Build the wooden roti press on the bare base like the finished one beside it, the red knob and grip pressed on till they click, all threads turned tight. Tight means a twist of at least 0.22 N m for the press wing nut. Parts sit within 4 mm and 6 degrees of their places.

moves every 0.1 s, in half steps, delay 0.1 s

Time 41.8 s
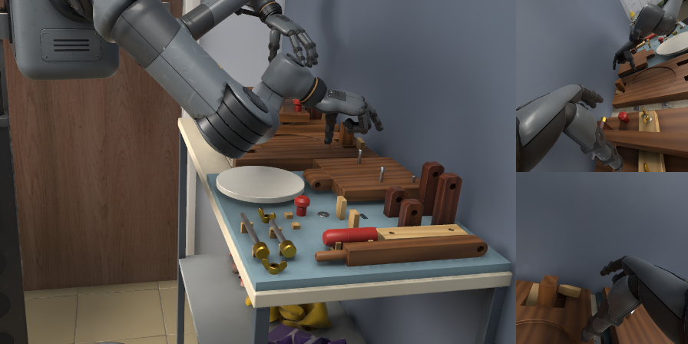C520 R557588564532589534595472484065t517490623i528599625m506544575r487540567e495557465 L524566645515598486428521566096t517513622i529394623m506393625r482393621e433557626

R523504527544504519500t500510500i499489500
R523504531546504523500t500510500i499489500e491512506
R523506529546506523500t500510500i499488500e491512508
R518504525537504518500t499512500i499489500
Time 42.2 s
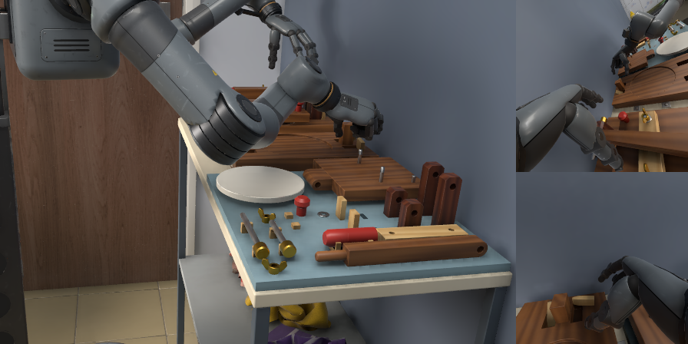C520 R561589571521578559597493475043t517503624i527582625m506544575r487540567e492560466 L524566645515598486428521566096t517513622i529394623m506393625r482393621e433557626

R513502518526504512500t500510500i499488500
R507500507515502506500t500509500i499487500
Rt500508500i499494500
Rt500508500i500495500
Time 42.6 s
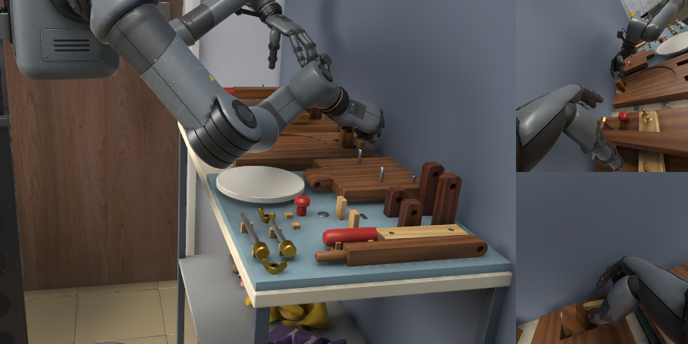C520 R564589575516568572596506473024t517515624i525567625m506544575r487540567e491563468 L524566645515598486428521566096t517513622i529394623m506393625r482393621e433557626

Rt500510500
Rt500501499i500497499
Rt500504499i499494498m500500499r500500499
Rt500502500i500499500m500500501r500500501
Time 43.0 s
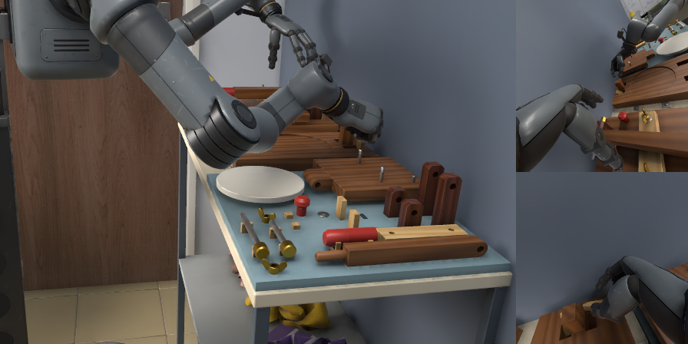C520 R564589574516568571596505473015t517523624i525564625m506544575r487540567e491563468 L524566645515598486428521566096t517513622i529394623m506393625r482393621e433557626

Rt500504500m500500501r500500501
Rt499504500r500500501
Rt500502500i500499500m500500499r500500499
R500502502t500502500i500501500m500500499r500500499
R500514500t500502500
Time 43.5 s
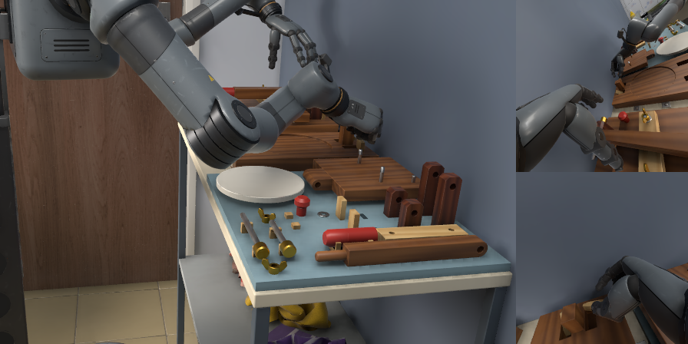C520 R564589574516568571596505473010t517527623i525563625m506544575r487540567e491563468 L524566645515598486428521566096t517513622i529394623m506393625r482393621e433557626

R498528500
R498534500500498498500
R500532500t500502500i500497500
R500524500502500498500t500504500i499495500
